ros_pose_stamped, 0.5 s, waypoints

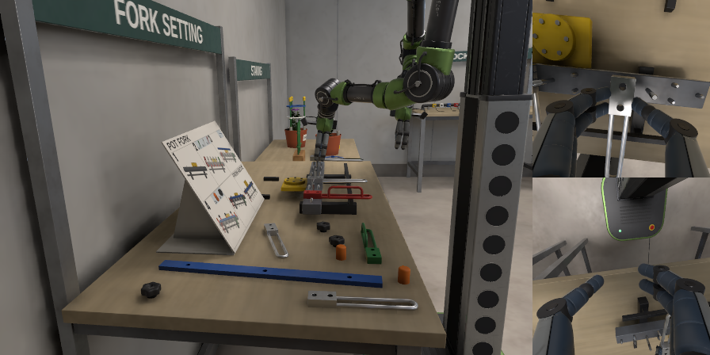R 119 -200 132, 10 10 -99, 0 100 10, 45, tips 0 -32 146, 12 30 147, -12 31 146. L 410 -87 113, 15 5 -99, 1 -100 -5, 24, tips 0 20 144, 12 -21 146, -12 -21 145. Base. Camera 368 1350 396, 16 -96 -24, -99 -16 -4
right_pose: {position: {x: 0.1191, y: -0.1997, z: 0.1323}, orientation: {x: 0.000, y: 0.997, z: 0.050, w: 0.050}}
right_gripper: {position: 0.0455}
right_thumb: {thumb_x: 0.0000, thumb_y: -0.0320, thumb_z: 0.1455}
right_index: {index_x: 0.0115, index_y: 0.0303, index_z: 0.1467}
right_middle: {middle_x: -0.0115, middle_y: 0.0309, middle_z: 0.1464}
left_pose: {position: {x: 0.4098, y: -0.0867, z: 0.1129}, orientation: {x: -0.997, y: -0.001, z: -0.077, w: 0.027}}
left_gripper: {position: 0.0240}
left_thumb: {thumb_x: 0.0000, thumb_y: 0.0204, thumb_z: 0.1438}
left_index: {index_x: 0.0115, index_y: -0.0206, index_z: 0.1455}
left_middle: {middle_x: -0.0115, middle_y: -0.0208, middle_z: 0.1454}
base: {forward: 0.0000, left: 0.0000, turn_left: 0.000}

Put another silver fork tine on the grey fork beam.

right_gripper: {position: 0.0459}
right_thumb: {thumb_x: 0.0000, thumb_y: -0.0319, thumb_z: 0.1456}
right_index: {index_x: 0.0115, index_y: 0.0306, index_z: 0.1468}
right_middle: {middle_x: -0.0115, middle_y: 0.0304, middle_z: 0.1465}
left_pose: {position: {x: 0.4119, y: -0.0864, z: 0.0965}, orientation: {x: -0.997, y: -0.006, z: -0.071, w: 0.021}}
left_gripper: {position: 0.0090}
left_thumb: {thumb_x: 0.0000, thumb_y: 0.0008, thumb_z: 0.1363}
left_index: {index_x: 0.0115, index_y: -0.0023, index_z: 0.1387}
left_middle: {middle_x: -0.0115, middle_y: -0.0034, middle_z: 0.1395}
base: {forward: 0.0000, left: -0.0001, turn_left: 0.000}
